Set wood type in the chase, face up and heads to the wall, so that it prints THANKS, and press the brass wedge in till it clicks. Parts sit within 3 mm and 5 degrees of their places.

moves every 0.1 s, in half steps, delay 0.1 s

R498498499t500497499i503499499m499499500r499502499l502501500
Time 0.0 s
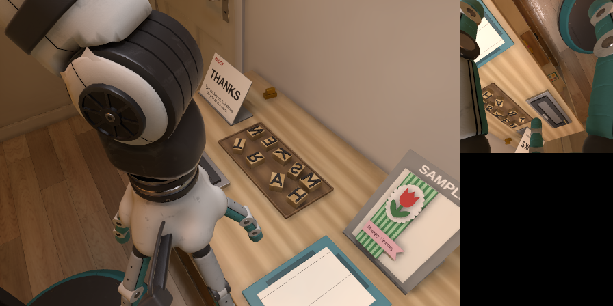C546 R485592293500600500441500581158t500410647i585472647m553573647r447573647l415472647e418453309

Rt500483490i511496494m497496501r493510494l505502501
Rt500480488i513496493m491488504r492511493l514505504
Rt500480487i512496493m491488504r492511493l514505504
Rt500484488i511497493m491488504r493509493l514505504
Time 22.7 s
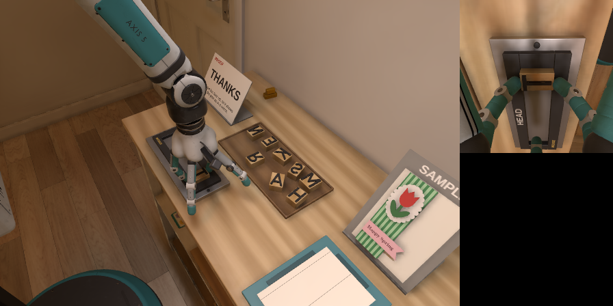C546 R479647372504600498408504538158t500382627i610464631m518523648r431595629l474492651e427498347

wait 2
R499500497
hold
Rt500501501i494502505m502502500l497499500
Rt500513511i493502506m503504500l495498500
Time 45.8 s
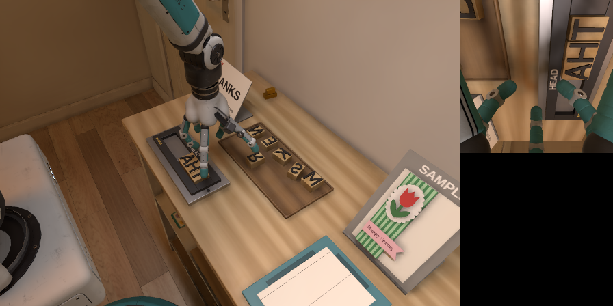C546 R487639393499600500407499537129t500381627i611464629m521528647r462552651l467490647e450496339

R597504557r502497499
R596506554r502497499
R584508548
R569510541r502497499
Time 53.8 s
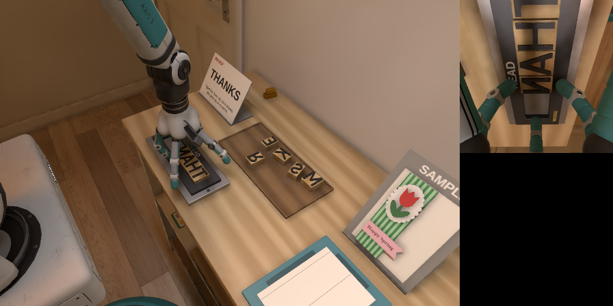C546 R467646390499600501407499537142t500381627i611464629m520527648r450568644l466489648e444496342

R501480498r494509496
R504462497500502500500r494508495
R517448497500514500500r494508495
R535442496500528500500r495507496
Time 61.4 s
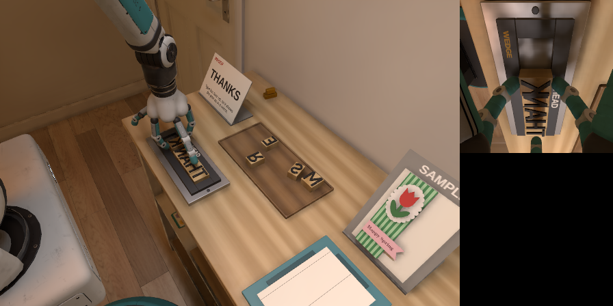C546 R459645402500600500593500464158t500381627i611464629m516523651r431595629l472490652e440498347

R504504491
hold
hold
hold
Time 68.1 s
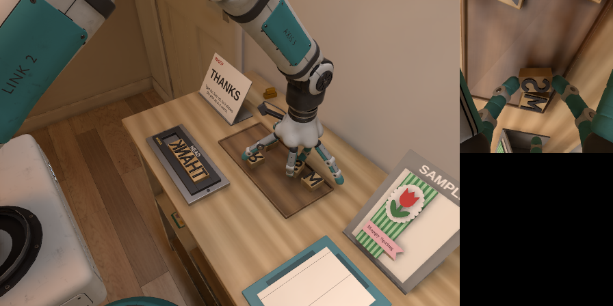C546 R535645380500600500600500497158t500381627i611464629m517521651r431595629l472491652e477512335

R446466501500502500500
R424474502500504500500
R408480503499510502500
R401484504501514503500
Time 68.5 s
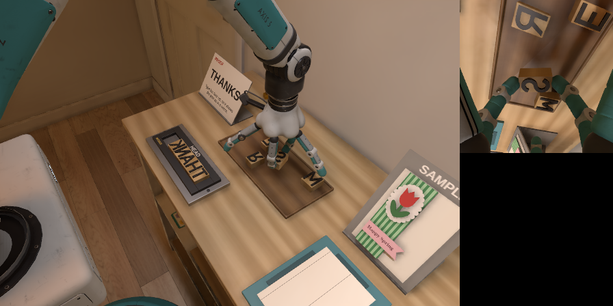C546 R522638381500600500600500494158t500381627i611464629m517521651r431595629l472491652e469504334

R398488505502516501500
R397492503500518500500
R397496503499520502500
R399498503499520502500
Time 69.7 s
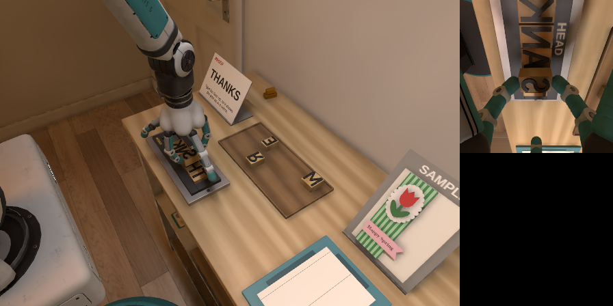C546 R471639384500600500594500465158t500381627i611464629m517521651r431595629l472491652e444491335

hold
hold
B500501500
B500509500
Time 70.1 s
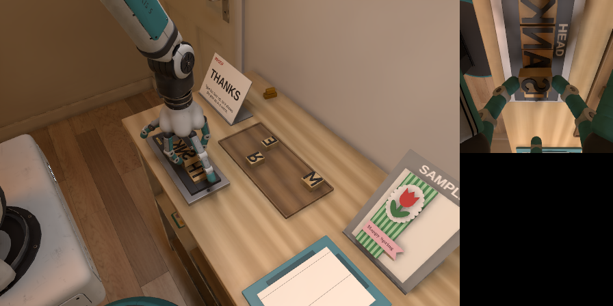C546 R471639384500600500594500465158t500381627i611464629m517521651r431595629l472491652e444491335

B501523500
R496498503 B502537500
B503546500
B503549500
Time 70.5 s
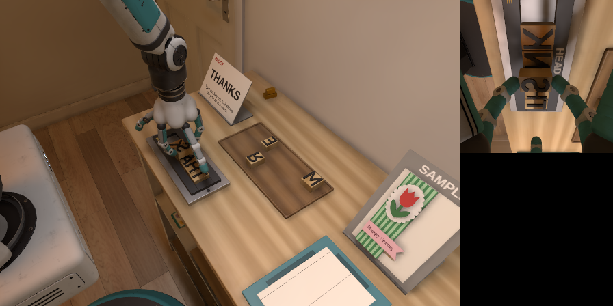C546 R465639393500600501594501465158t500381627i611464629m517521651r431595629l472491652e439491342

B503544500
B502533500
B501518500
hold
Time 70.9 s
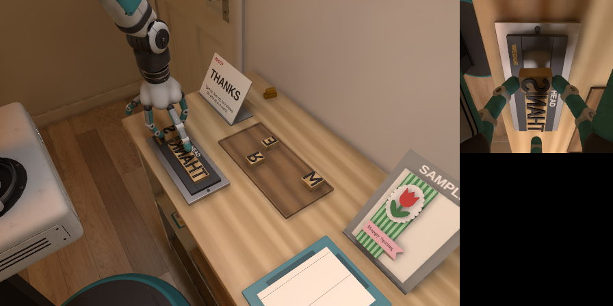C546 R455639408500600500594500465158t500381627i611464629m517521651r431595629l472491652e429491358

hold
hold
hold
hold
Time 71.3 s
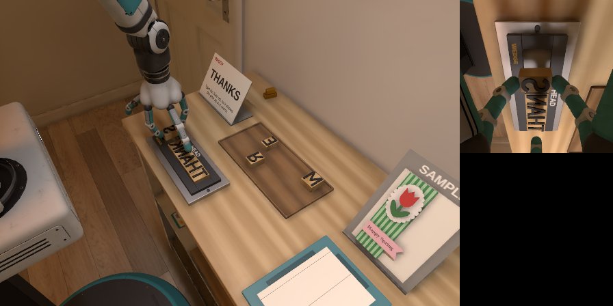C546 R455639407500600501594500465158t500381627i611464629m517521651r431595629l472491652e428491358

hold
hold
hold
R502506496500504500500
R504514495500508500500
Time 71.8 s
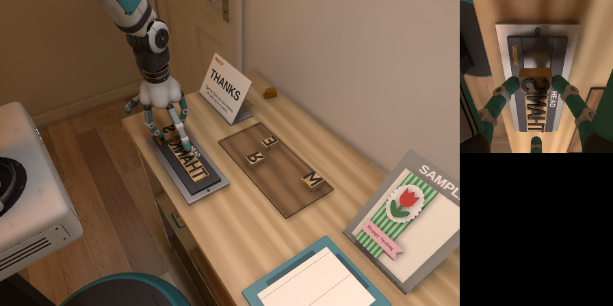C546 R455639408500600500593500464158t500381627i611464629m517521651r431595629l472491652e428491359

R504516497
R501516498
R501516498
R502514496
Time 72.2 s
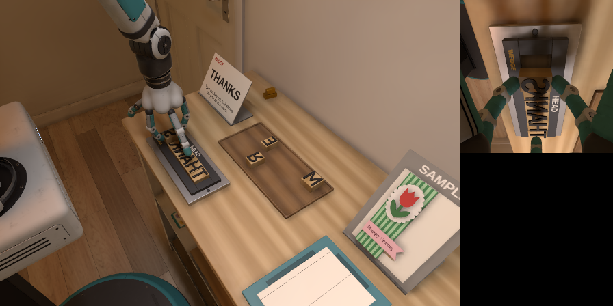C546 R456643408500600500592500461158t500381627i611464629m517521651r431595629l472491652e430493361

R500512496
R500508496
R501506494
R504504491
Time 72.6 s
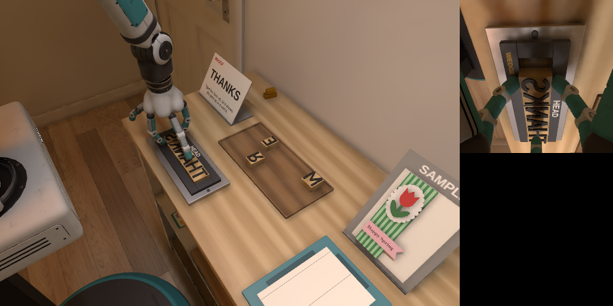C546 R456646407500600500592500461158t500381627i611464629m517521651r431595629l472491652e431494363

hold
hold
hold
Rt500506505i493503506m504505500l495499499
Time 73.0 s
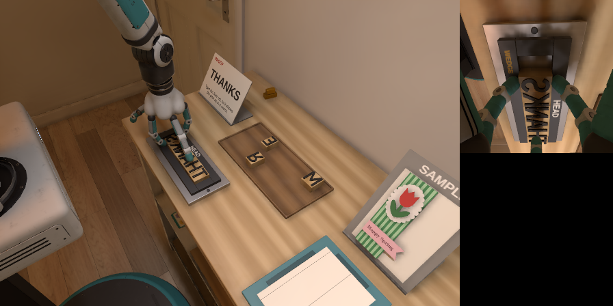C546 R457646406500600500592500461158t500381627i611464629m517521651r431595629l472491652e432495363

Rt500514511i491503507m507509502
Rt500514511i491503507l495500499
Rt500515510i490503507m505508502l495499499
Rt500516509i490503506m502505499l496498499
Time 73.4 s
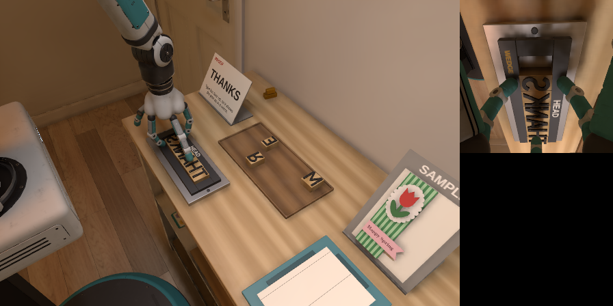C546 R457646407500600500592500461157t500394638i603466636m523528653r431595629l468490650e432495363

Rt500516508i490503506m501505499
Rt500517507i490503505m501505499l500500498
Rt500517506i490503505m502504499l502501498
Rt500517505i491503504m503504499l503501498
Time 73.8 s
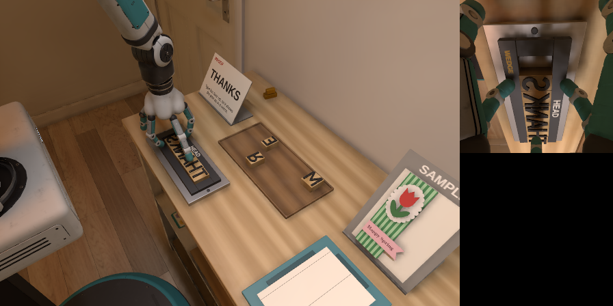C546 R457646407500600500592500461147t500414647i592470643m524533652r431595629l466489649e432495363

Rt500517504i493502503m503504499l503501498
Rt500513502i495502501m503504499
Rt500510501i496501501m503504499
R499494497t500507500m503504499
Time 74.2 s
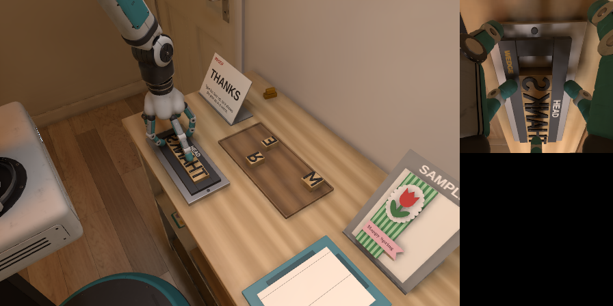C546 R457646407500600500592500461138t500433652i583473646m527538651r431595629l469490647e432495363

R502480496t500506499i496501500m503504498
R506464496t500505499m503504499
R523456493t500505499i497501500m504505499
R544460487t500506499i496502500m504506499
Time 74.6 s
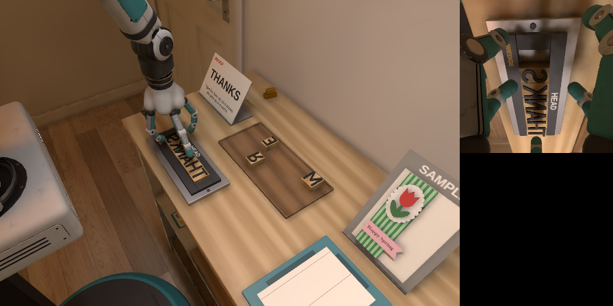C546 R458641406500600500592500461136t500441651i579474646m531542649r431595629l469490646e430493360

R570470482500496500500t500506498i496502500m504506499
R590480478500494500500t500506498m504506499
R602490475500492500500t500506498i498501500m505506499
R606496477500492500500t500506498m505506499
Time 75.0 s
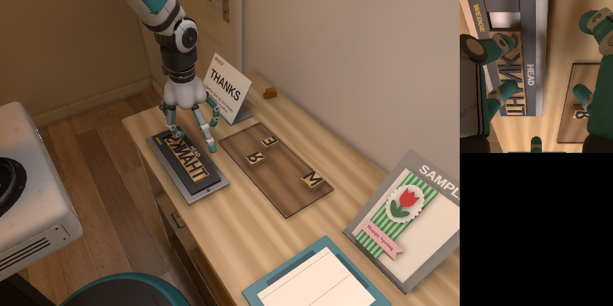C546 R474636403499600501593501464137t500448649i575476646m535549648r431595629l469490646e434491355

R605500483500492500500t500506498m504505499
R604502489501492498500
R605504496499492497500
R607504504499492497500
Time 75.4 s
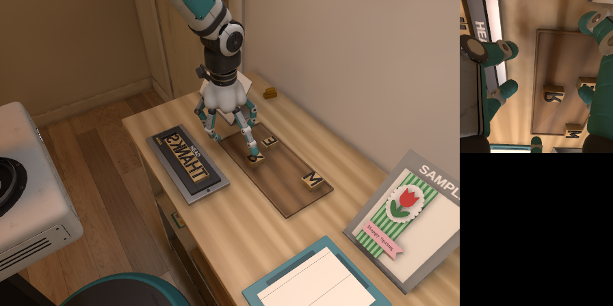C546 R497636400499600501595501470137t500455647i574476646m539554647r431595629l469490646e445496354

R605504516501494498500
R603504526501494498500
R598506537500494500500
R591510547500496500500
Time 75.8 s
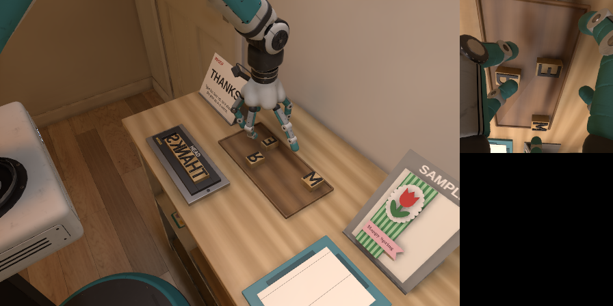C546 R519638404499600501597501475137t500455647i574476646m540554647r431595629l469490646e457506357

R579512562501498498500
R564512572
R538510580
R512510578
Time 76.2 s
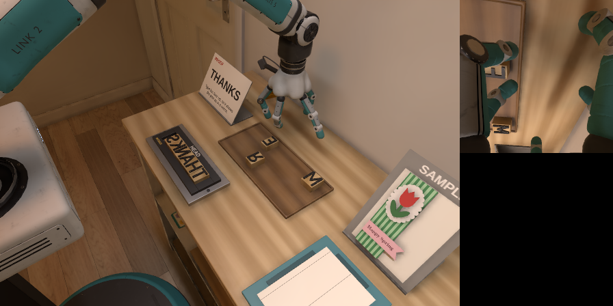C546 R535640418499600500597501477137t500455647i574476646m540554647r431595629l469490646e466522364

R490508573
R479508563
R472506555
R471506548
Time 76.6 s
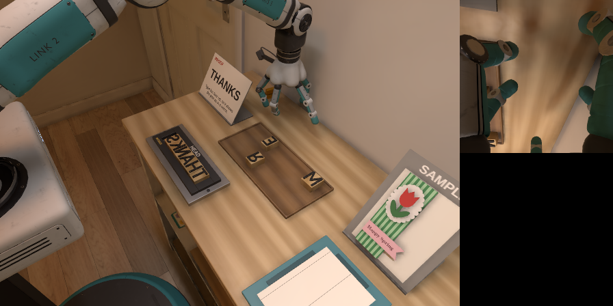C546 R533643434499600500597501477137t500455647i574476646m540554647r431595629l469490646e466533371

R471504548
R470502550
R469500547
R469498547
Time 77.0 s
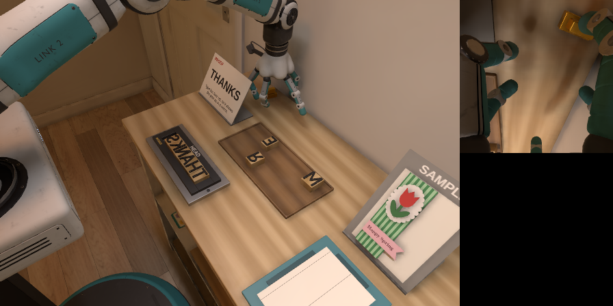C546 R527644445500600500597500477137t500455647i574476646m540554647r431595629l469490646e463537377

R467498546
R467498546
R474498536
R483498527
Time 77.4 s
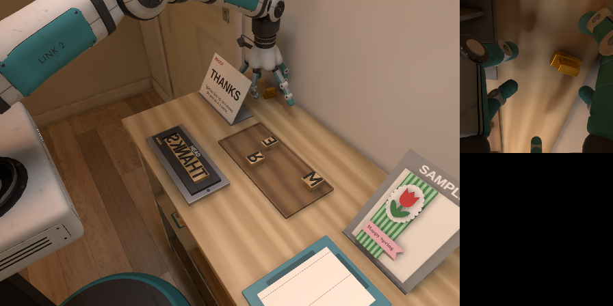C546 R520644455500600500597500477137t500455647i574476646m540554647r431595629l469490646e460542382

R490498511
R495498502
hold
hold
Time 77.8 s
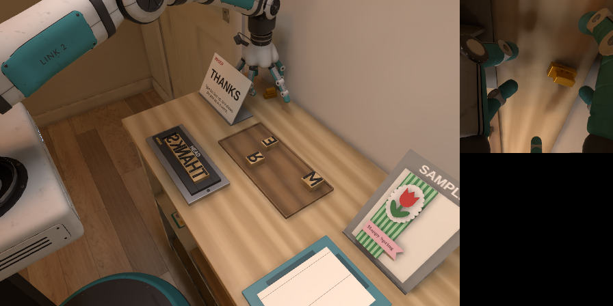C546 R519644458500600501597500477137t500455647i574476646m540554647r431595629l469490646e459544383

R503504495500504500500
R503512495500506500500
R503514495
R500512496
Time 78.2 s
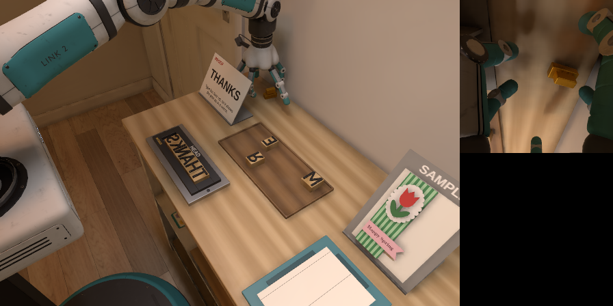C546 R519646458500600500597501474137t500455647i574476646m540554647r431595629l469490646e459545384

R499510497
R499508497
R499502497
hold
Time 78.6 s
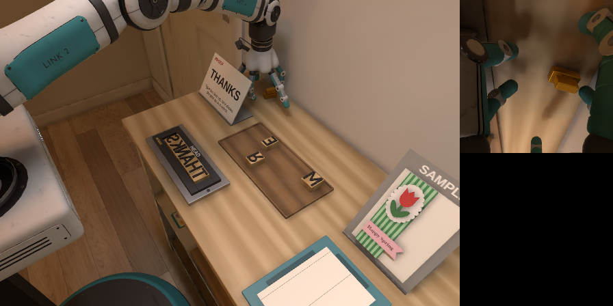C546 R519648458500600500597501474137t500455647i574476646m540554647r431595629l469490646e459547384

hold
hold
Rm493491500
Rm492490501
Rm493490501
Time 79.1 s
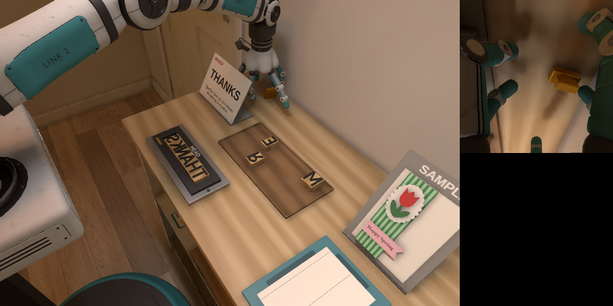C546 R519648458500600500597501474134t500455647i574476646m537551647r431595629l469490646e459547384

Rm493491500
Rm493490500
Rm492490499
Rm493490499
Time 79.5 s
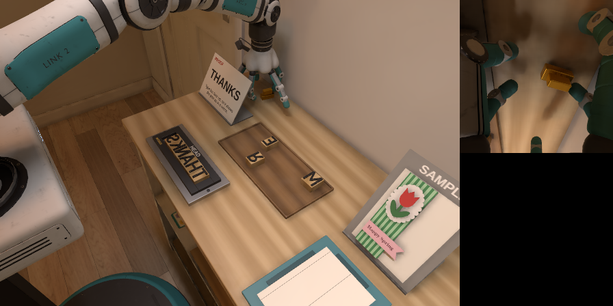C546 R519648458500600500597501474126t500455647i574476646m530541648r431595629l469490646e459547384

Rm493491499
Rm494492499
Rm495493500
Rm496494500
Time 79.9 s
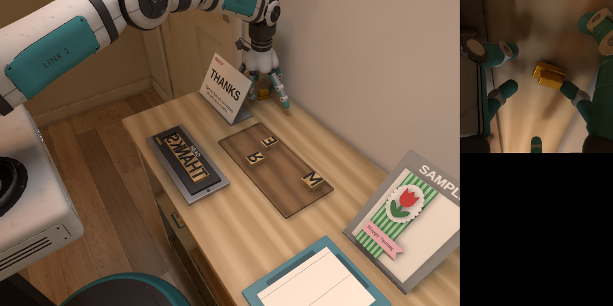C546 R519648458500600500597501474118t500455647i574476646m523531647r431595629l469490646e459547384

Rm497494501
Rm497494501
Rm496493500
Rm494491498
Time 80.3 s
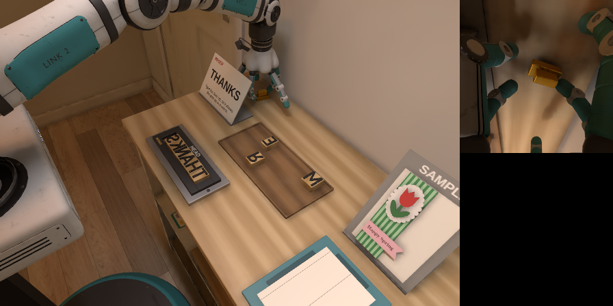C546 R519648458500600501597500474114t500455647i574476646m520526648r431595629l469490646e459547384

R497498496m494492496
Rm497497497
Rm501504499
R499496497m502506499
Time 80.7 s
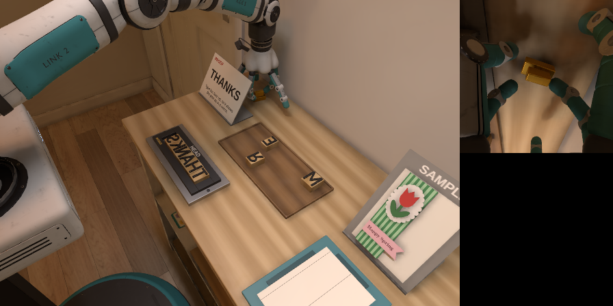C546 R519648458500600500597501474108t500455647i574476646m515519645r431595629l469490646e459547384

Rm504507501
R499498497500508500500m503503501
R500498500500520500500m502501501
R500498504500530500500m500499501
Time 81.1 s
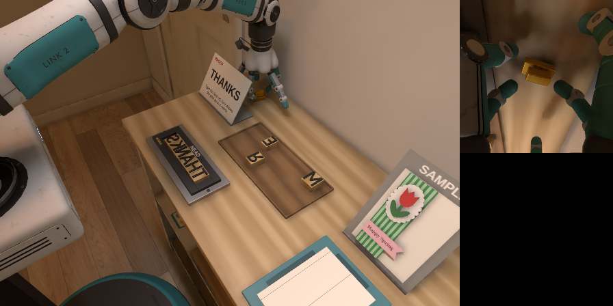C546 R519648458500600500595501470113t500455647i574476646m518526646r431595629l469490646e459547384

R500496504500536500500
R498496504500536500500
R498496504500532500500
R499498502500526500500
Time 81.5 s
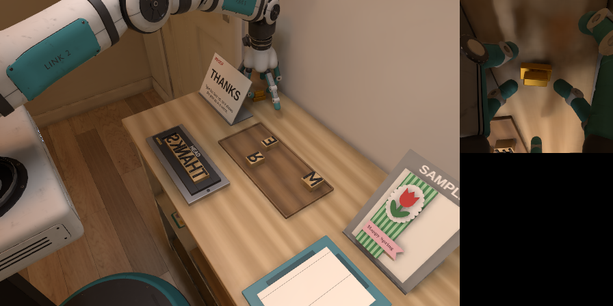C546 R519648459500600500585500447113t500455647i574476646m518525647r431595629l469490646e459549384

R500498500500516500500
R501498498500508500500
R499498497
hold
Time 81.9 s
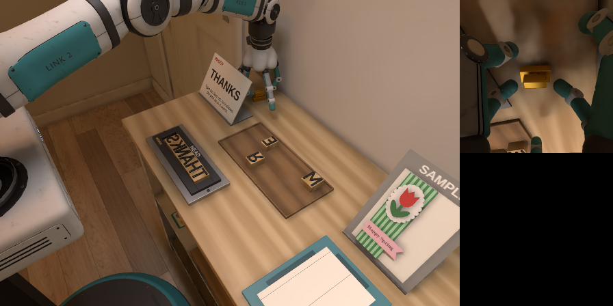C546 R519648460500600500578500438113t500455647i574476646m518525647r431595629l469490646e459550385

hold
Rm497495501l506502501
hold
Rm497495501l506502501
Rm496495501l506502501
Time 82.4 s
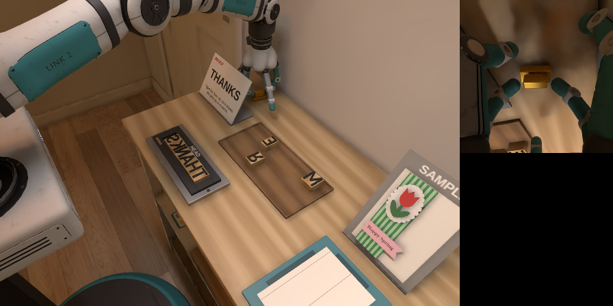C546 R519648460500600500579500438110t500455647i574476646m516521648r431595629l473491647e459550385

Rm496495500l506502500
Rm496495500l506502500
Rm496495500l506502500
Rm496495500l506502500
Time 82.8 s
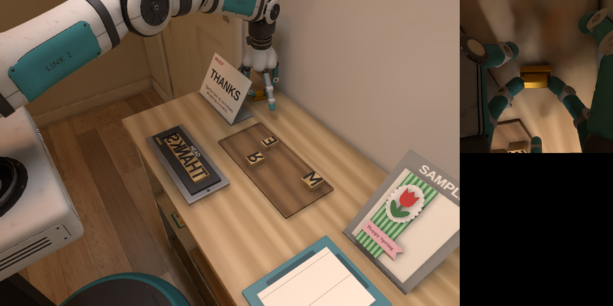C546 R519648460500600500579500438107t500455647i574476646m513517649r431595629l477493649e459550385

hold
Rm496495500l506502500
Rm495494498
hold
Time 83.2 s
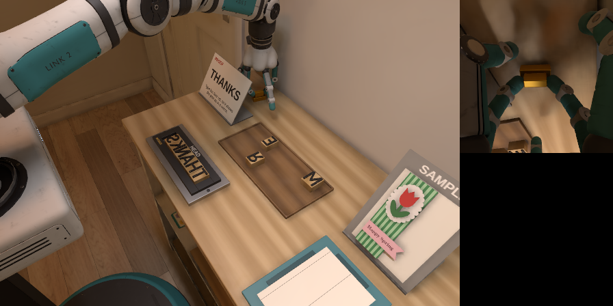C546 R519648460500600500579500438106t500455647i574476646m513516651r431595629l478492651e459550385

R500500496l508504498
R506492487
R515484474
R528482455
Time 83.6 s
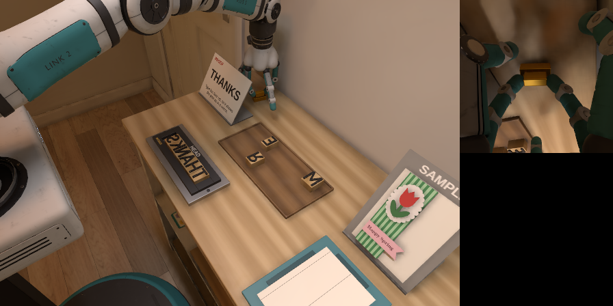C546 R520647458500600500579500438106t500455647i574476646m513515651r431595629l478492652e459549384

R535484444
R540486437
R540486435
R540486435
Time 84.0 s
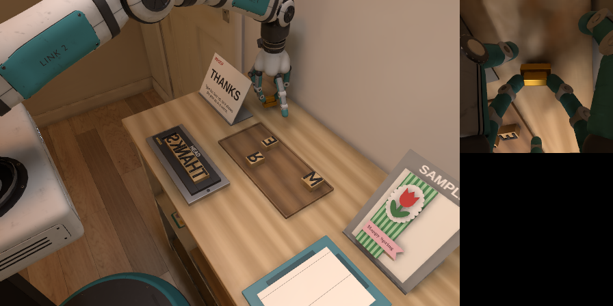C546 R528645447500600500579500438106t500455647i574476646m513515651r431595629l478492652e463542379

R540482435
R534480432500498500500
R527478429500494500500
R508476422500492500500
